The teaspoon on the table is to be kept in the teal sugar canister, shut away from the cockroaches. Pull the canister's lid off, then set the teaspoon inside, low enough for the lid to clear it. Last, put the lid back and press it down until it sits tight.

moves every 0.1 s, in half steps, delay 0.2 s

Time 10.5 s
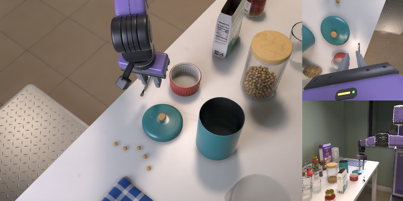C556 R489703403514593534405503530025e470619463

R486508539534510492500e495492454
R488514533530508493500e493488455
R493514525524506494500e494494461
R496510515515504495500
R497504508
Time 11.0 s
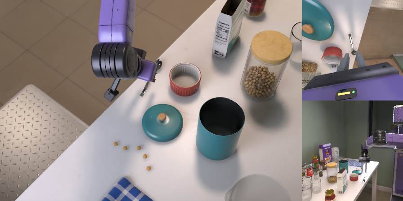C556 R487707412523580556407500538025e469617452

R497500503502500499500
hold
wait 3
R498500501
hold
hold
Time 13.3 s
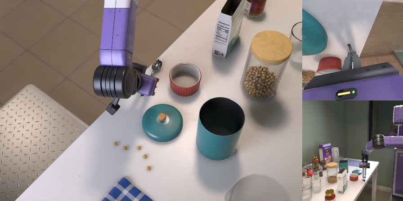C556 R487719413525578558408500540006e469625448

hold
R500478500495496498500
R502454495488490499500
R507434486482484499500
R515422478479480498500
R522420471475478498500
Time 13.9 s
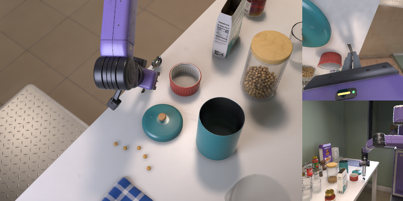C556 R488711412522582553406504533006e469619453

R530426463473476499500
R536432458473474499500
R538436453472474497500
R538436453472476497500
R539436454472476497500
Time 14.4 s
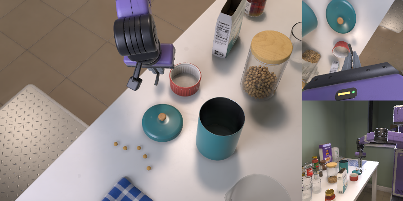C556 R497692401513593535401511508006e469610458

R541436454472476497500
R540436452472476497500
R539438450472476497500
R542440451472474495500
R545448449472474495500
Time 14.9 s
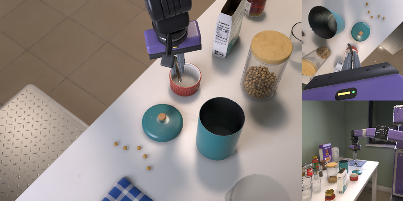C556 R510673386510599510403511479006e468606457

R547458447472476497500
R550472441472476497500
R554484439472476497500
R553496442472478497500
R549502448476478495500
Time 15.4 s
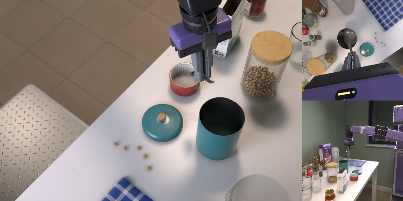C556 R524665371512598486411504455006e467607450

R539502459482484495500
R526500469488490497500
R511500486493494499500
hold
R498496501499500498500
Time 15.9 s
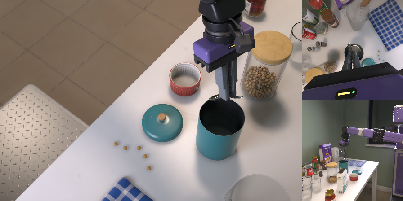C556 R532666362516596476417499445006e466611443

R498496501
R498500501
R498514501
R498532501
R498550501
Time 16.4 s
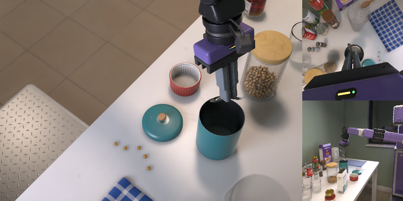C556 R532668362516596476417500445006e467612444

R497564499
R498574501
R498578501
R498574501
R498568501
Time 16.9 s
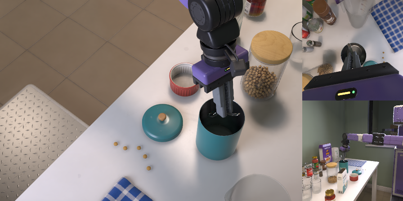C556 R532689362516596476417500445006e468622446

R498556501
R498542501
R498530501
R498524501500500500518
R498512501
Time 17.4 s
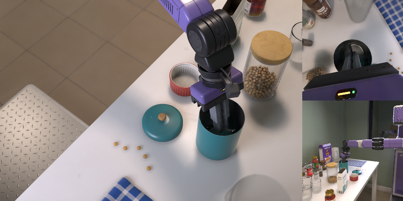C556 R532702362516596475417500445006e468630446

R498500501
hold
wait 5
R498494501
hold
R498496501
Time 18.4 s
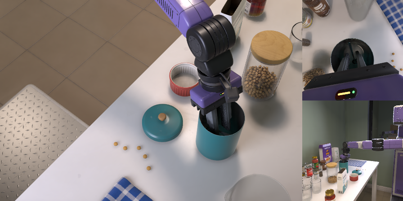C556 R532704362516596476417500445024e468631446

hold
R498494501
R497478503
R495458504
R495436504
R492422506
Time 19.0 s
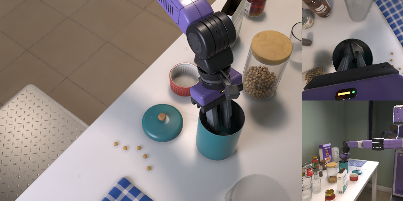C556 R531698363516596476417500445024e469628447

R478416514
R459424520500500500524
R434452529
R414482533
R407498537
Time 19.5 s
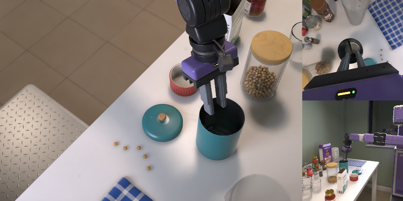C556 R523681367517596476417500445041e469616458

R406504535
R412524534
R423544529
R453562518
R481570506
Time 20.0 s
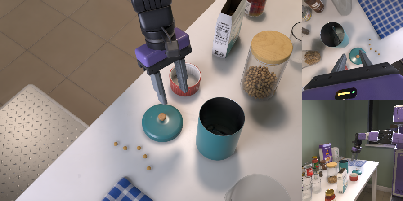C556 R500686376517595476417501445048e469614476

R494558501
R496536500
R498518501
hold
hold
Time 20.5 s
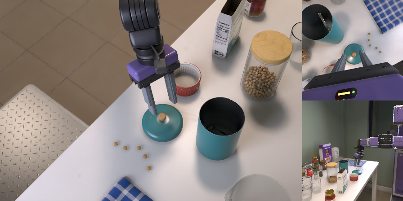C556 R497699377516596476417500445048e470621476

hold
R498514501
R496534502
R496544500
R496544502
R498540501
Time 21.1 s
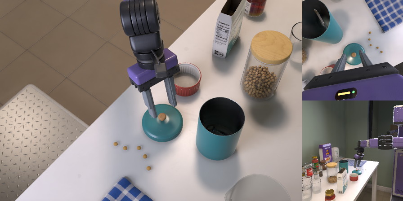C556 R497705377516596476417500445048e470625476

R498532501
R498516501
hold
hold
R498498501500500500460
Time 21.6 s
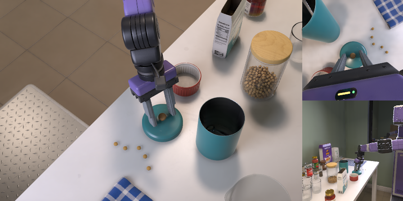C556 R497713377516596476417500445048e470629475

R497498499500500500460
R499498498500500500460
R500496500500500500460
R498496501500500500477
hold
hold
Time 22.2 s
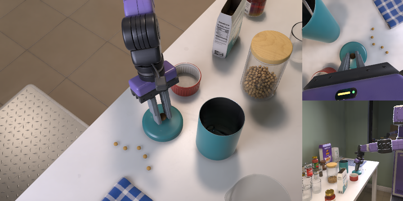C556 R497714377516596476417500445020e470629475

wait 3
R498478501
R498456501
R500432500
R500416500
R498402501
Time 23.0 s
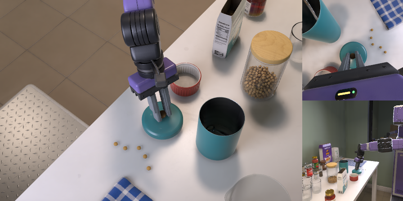C556 R497707377516596476417500445019e470624476

R500398500
R513400494
R529408487
R553432477
R577458466
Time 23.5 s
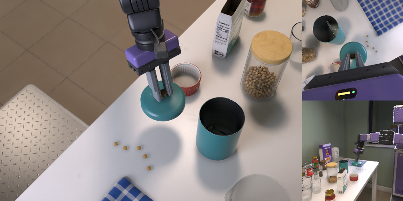C556 R499681376516596476417500445019e468611475

R588480461
R591492462
R587498464
R576500469
R552508479
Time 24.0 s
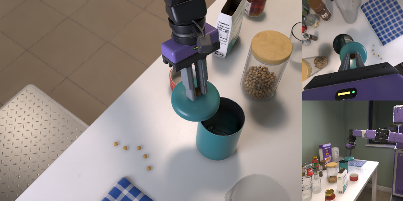C556 R521674367514596476417499445019e469613455

R528514490
R512510497
hold
hold
hold
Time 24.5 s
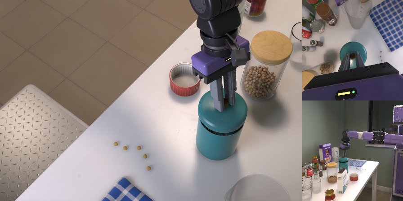C556 R531676363516596476417499445019e468616446

R500508500
R499518498
R497520499
R498516501
R498514501
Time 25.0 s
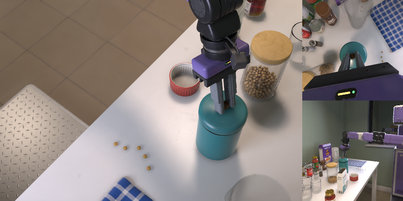C556 R531680363516596476417500445019e468618446

R498512501
R498512501
R498510501
R498508501
hold
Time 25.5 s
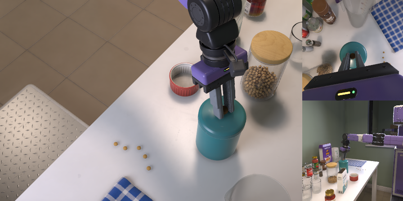C556 R532683363516596475417500445019e468620447

hold
R498504501
R498502501500500500528
hold
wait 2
R498494501
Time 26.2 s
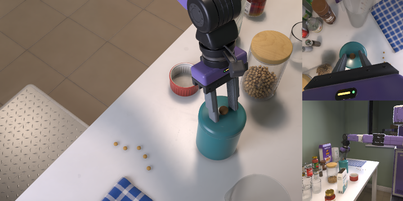C556 R532684363516596475417500445047e468620447

R498476501
R496454502
R493428503
R490410507
R483408512
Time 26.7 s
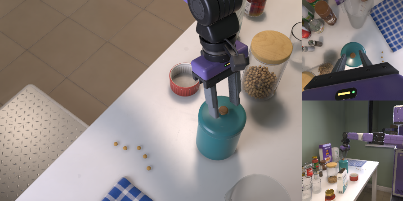C556 R531675363516596475417500445047e468615447

R476416515
R478434514
R484456509
R491476504
hold
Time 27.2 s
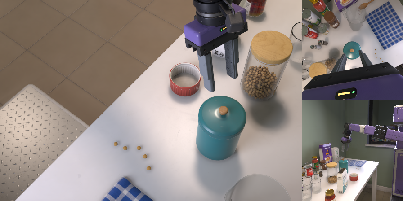C556 R527656366516596475417500445047e466605451

hold
hold
hold
hold
hold
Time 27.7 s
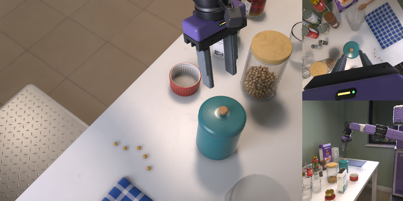C556 R526655366516596475417500445047e466604451

hold
hold
hold
hold
